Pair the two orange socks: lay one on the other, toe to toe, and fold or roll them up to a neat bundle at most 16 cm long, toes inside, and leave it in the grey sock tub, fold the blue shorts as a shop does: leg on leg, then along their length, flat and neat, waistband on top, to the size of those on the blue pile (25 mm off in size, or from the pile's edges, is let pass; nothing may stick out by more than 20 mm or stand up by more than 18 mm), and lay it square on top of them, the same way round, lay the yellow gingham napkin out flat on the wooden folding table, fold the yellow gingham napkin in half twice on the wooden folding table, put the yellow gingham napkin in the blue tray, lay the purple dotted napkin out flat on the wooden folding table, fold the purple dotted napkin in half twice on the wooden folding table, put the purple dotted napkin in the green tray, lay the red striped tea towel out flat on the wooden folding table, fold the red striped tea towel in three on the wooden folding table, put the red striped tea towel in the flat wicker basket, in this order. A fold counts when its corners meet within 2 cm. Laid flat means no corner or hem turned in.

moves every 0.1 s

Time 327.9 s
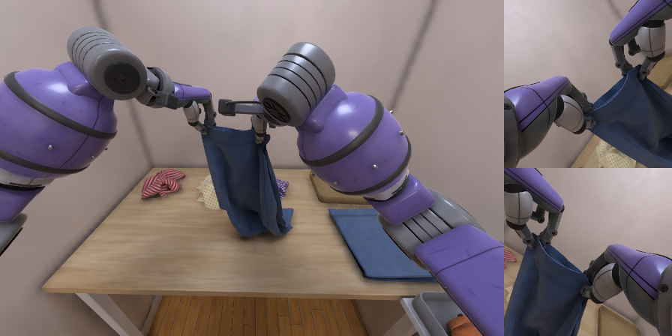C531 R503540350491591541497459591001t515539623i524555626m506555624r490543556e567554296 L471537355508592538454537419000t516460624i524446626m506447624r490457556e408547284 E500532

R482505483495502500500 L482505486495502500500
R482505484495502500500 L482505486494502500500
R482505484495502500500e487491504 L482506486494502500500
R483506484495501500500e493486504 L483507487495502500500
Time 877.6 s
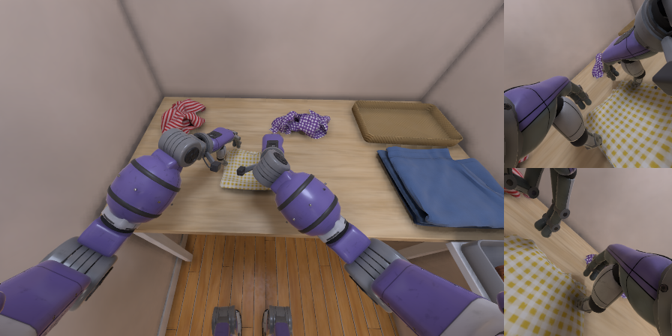C554 R517622353515592536504463593041t515519624i523575625m506575625r490540566e561597259 L482615347514597520455525414058t516490624i524417625m507417625r490460566e422591258 E500554

R500504498t501511500i500488500m500488500 L500503491500502499500i500505500m500505500
R500503497t500507500i500495500m500493500 L500504488500503500500t499495500i500505500m500505500
R500502497t501507499i500496499m500497499r500500499 L500504488500504500500t499496500i500504500m500505500
R500502497t500498501i500498500m500498500r500501500 L500504488500504500500t500496500i500504500m500504500
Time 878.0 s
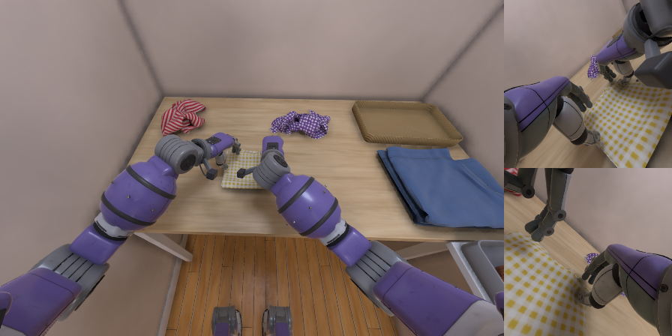C554 R517623352515592536504463593021t515530624i523566625m506566625r490540565e561597258 L482616342516597520451525417045t515484624i524424625m507424625r490460566e419591255 E500554

R500502497t500501501i500497500r500500501 L500505488500503500500t500501500i500501500m500501500
Rt501508498i500495499m500495499r500500499 L501504488500503500500t500494499i500503499m500503499r500500499
R500502497t500499500i500499500m500499500r500499500 L501504489500503499500t500499500i500501500m500501500r500501500
R500502497t500504499i500497499m500497499r500500499 L500504489500503499500t500497500i500502500m500502500r500501500
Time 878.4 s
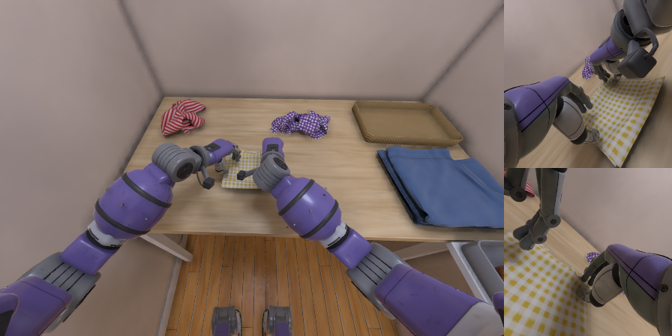C554 R517623351515592536504463593013t515534623i524562625m506562625r490540566e562598257 L483618337517597519447525419040t515481624i524426625m507426625r490460566e417591251 E500554

Rt501511497i499494499m499494498r500501498 L499503489501503500500t500500501i500499500m500499500r500500501
R500501498t500496502i500501501m500501501r500500501 L500502493i500499500r500499500
L500501497500501500500m500499500
R500500500t499491502
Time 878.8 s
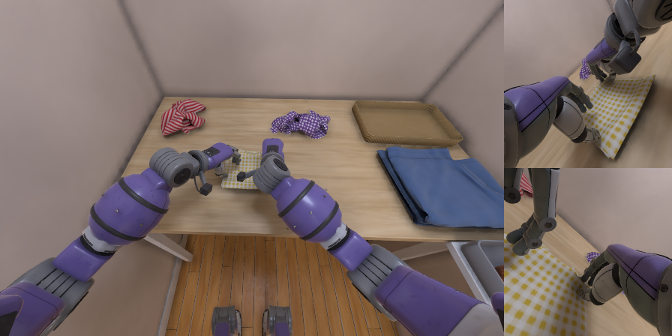C554 R517623350515592537504462593012t516535624i523562626m506562625r490540566e562598256 L483619335517596520445526420040t515481625i524426625m507425625r490460566e415591249 E500554

Rt499494501 Lt500500499
Rt499494501
Rt500494502
R500502500496500500500t500493502
R500503501492500500500t500493501
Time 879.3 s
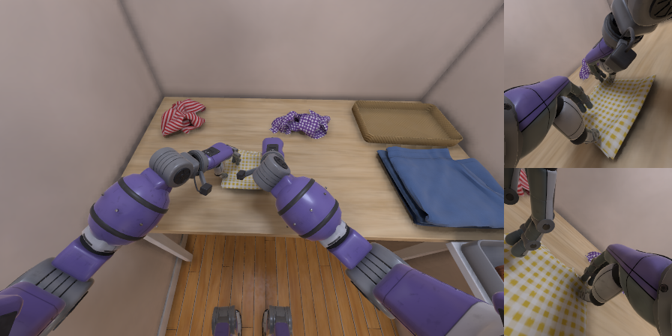C554 R517623350515593533504466594014t515534624i524563626m506563626r490540566e562598257 L483619335517596520445526420040t515481624i524426625m507425625r490460566e415591249 E500554

R500503502490500500500t500492501
R500503502490500500500t500491501
R500503501490500501500e502492515
R500503501489500501500t500491502e506488519
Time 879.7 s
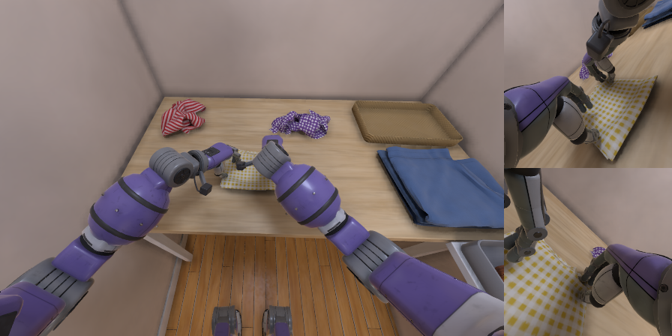C554 R517624351514597520505479598017t514531624i524563626m506563626r490540566e561595262 L483619335517596520445526420040t515481624i524426625m507425625r490460566e415591249 E500554

R501504502489500500500e503490517
R500504502490500500500
R500505501490500500500
R501505501490500501500
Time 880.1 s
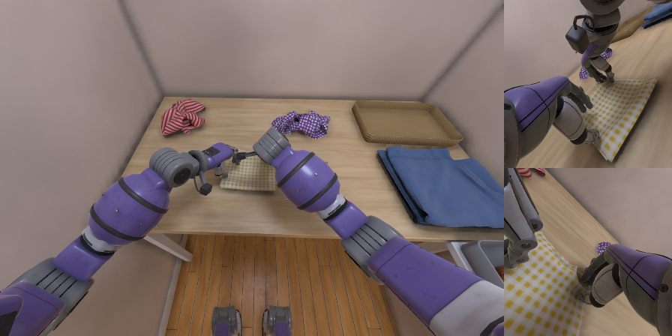C554 R516624351514599506505494600018t514530624i523563626m506563626r490540566e560592269 L483619335518596520445526420040t515481624i524426625m507425625r490460566e415591249 E500554

R501504501493500501500t501493502
hold
Rt502496501i500501500
Rt502497501
Rt502497500i501502500m500501500
R501504500499502499500t502491500i501509500m500507500
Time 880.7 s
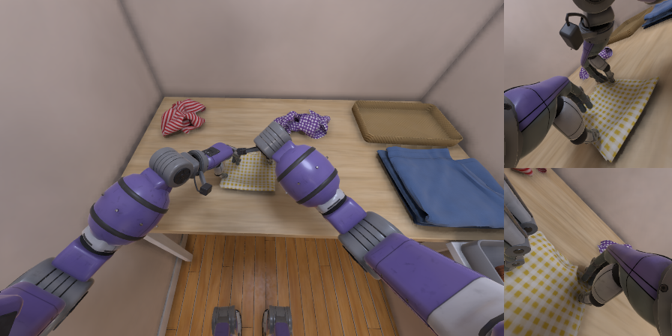C554 R517624351513599502505498600020t514528625i524563625m506563626r490540566e559591271 L483619335518596520445526420040t515481624i524426625m507425625r490460566e415591249 E500554

R502504502499504499500t502486499i500514499m500510500
R502504503499505500500t502485499i500515500
R501504503499506500500t501488499i500511500
R502504503500506500500t501491500i500507500
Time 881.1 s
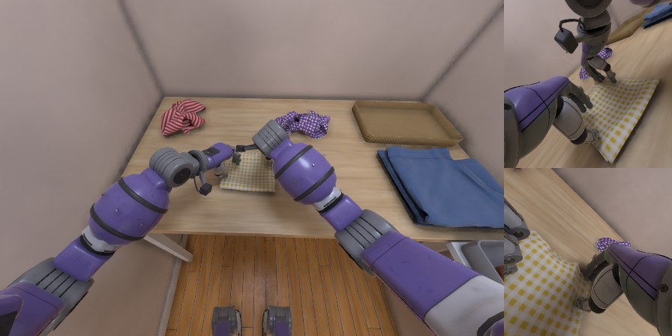C554 R517624352514599499511499599041t515517624i523573624m506573626r490540566e557590272 L483619335517596520445526420040t515481624i524426625m507425625r490460566e415591249 E500554

R502503503500505500500t501496500m500499499
R502503502500504500500t500507500i500502501m500496499r500500499
R501503502500502500500t500516499i500497501m500494498r500500497
Rt501523496i500493500m499491497
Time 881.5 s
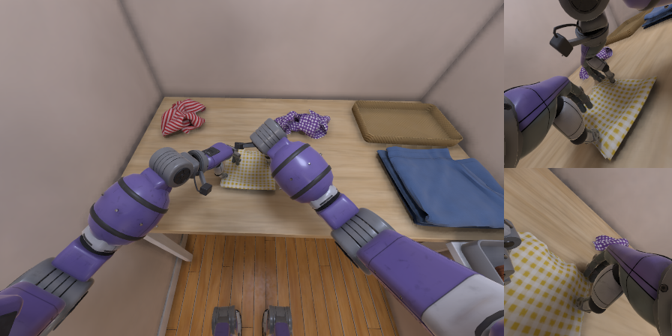C554 R517624353513599499517499599034t515522623i523573624m506569624r490540565e555590272 L483619335517596520445526420040t515481624i524426625m507425625r490460566e415591249 E500554

Rt502519496i500492499m499493498r500500497
Rt501507499i500495500m500496500r500500497
Rt499498501r500500497
Rt499495502m500500501r500500497
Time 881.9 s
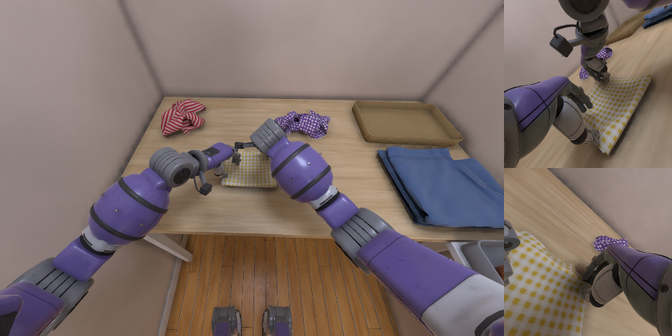C554 R517624353513599499517498599012t516537621i523567624m506563623r490540561e555590272 L483619335517596520445526420040t515481624i524426625m507425625r490460566e415591249 E500554

Rt499496502m500500501r500501497
Rt500496502
Rt500497501i500500501m500500501r500502499
Rr500501501
Rt500498501r500500503
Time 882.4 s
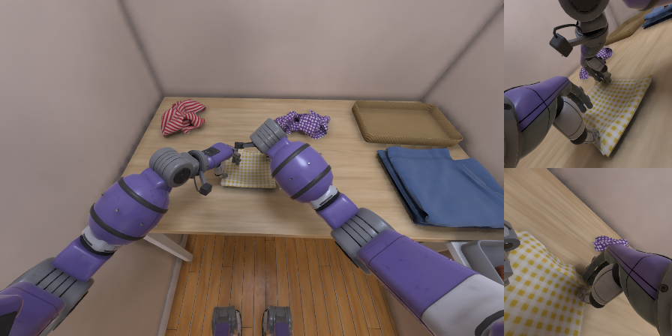C554 R517624353513599500517498599018t515531623i523567625m506563625r490542559e555590272 L483619335518596520445526420040t515481624i524426625m507425625r490460566e415591249 E500554

Ri501500500r500499503
Rt500498500r500499503
Rt500498500
R500504499501500499500r500500502
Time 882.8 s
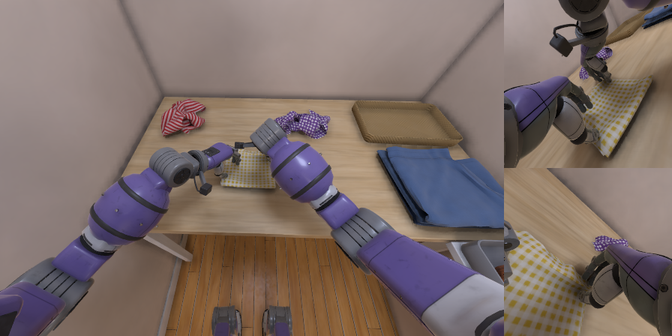C554 R517624353513599500517498599019t515530624i524566625m506563625r490541562e555590272 L483619335517596520445526420040t515481624i524426625m507425625r490460566e415591249 E500554

R500504499502500499500
R500504498503500499500
R500504499503500499500r500500501
Rt500498501
